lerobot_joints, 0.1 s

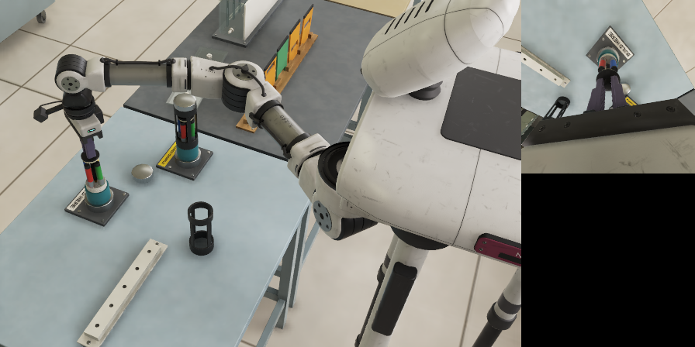R joints 39 97 -90 68 96 -93 -28, 872 -60 198, 0 0 -100, 83 -56 0, 13. Torso joints 679. Base. Camera 152 759 1205, 23 -66 -72, -93 -37 5
{"j1.pos": 39.4, "j2.pos": 96.5, "j3.pos": -89.8, "j4.pos": 67.5, "j5.pos": 96.1, "j6.pos": -92.6, "j7.pos": -27.8, "grip.pos": 11, "t1.pos": 679.2, "forward.pos": 0.0, "left.pos": 0.0, "turn_left.pos": 0.0}

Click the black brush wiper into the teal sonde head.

{"j1.pos": 39.4, "j2.pos": 96.4, "j3.pos": -89.9, "j4.pos": 67.5, "j5.pos": 96.0, "j6.pos": -92.5, "j7.pos": -27.8, "grip.pos": 0, "t1.pos": 679.2, "forward.pos": 0.0, "left.pos": 0.0, "turn_left.pos": 0.0}
